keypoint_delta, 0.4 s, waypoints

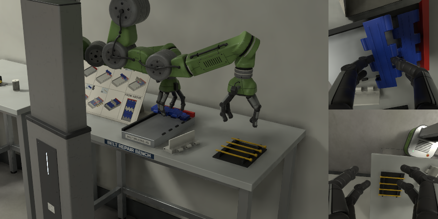R 264 565 1425, 0 100 0, -89 0 46, 87, tips 18 -59 147, 18 44 146, -18 38 146, -18 -37 147. L 32 702 1868, 1 100 1, 77 -1 64, 29, tips 18 21 146, 18 -24 150, -18 -45 147, -18 59 147. Base. Camera 795, 0 35 94, 100 -1 0

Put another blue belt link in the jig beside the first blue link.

R501500500495500502503501498t500500500i500500499m500500500r500500500 L487522480486500489509499508t500489496i500516496m500500500r500500500 B500500500
